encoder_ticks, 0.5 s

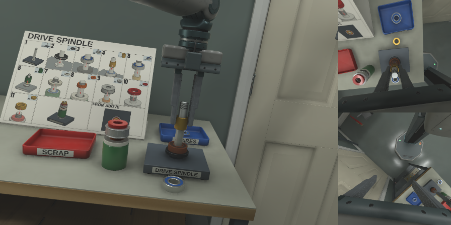R joints -9 145 31 133 -39 64 -129, 372 -239 1244, 0 0 -100, 0 100 0, 128. L joints 90 40 -92 117 -91 88 44, 529 165 1000, 0 0 -100, -55 -84 0, 29. Torso joints 760. Base. Camera 79 562 1173, 76 -60 -26, -59 -80 13
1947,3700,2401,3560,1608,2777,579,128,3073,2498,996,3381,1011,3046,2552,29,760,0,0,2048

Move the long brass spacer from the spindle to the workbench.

1949,3700,2402,3559,1610,2780,579,128,3178,2505,1047,3468,1143,3101,2635,0,758,0,0,2048
